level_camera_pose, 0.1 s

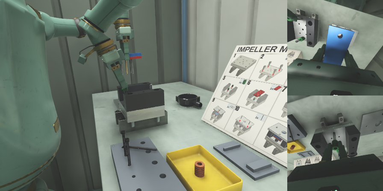R -81 124 597, 32 94 10, -31 0 95, 20. L -84 42 787, 0 100 0, -31 0 95, 56. Base. Camera 287, -2 27 96, 100 7 0
R480531399532594510469500595020 L479510447500600500469500595056 B500500500

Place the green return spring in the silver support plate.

R480533399532594510470500595000 L479510447500600500469500595046
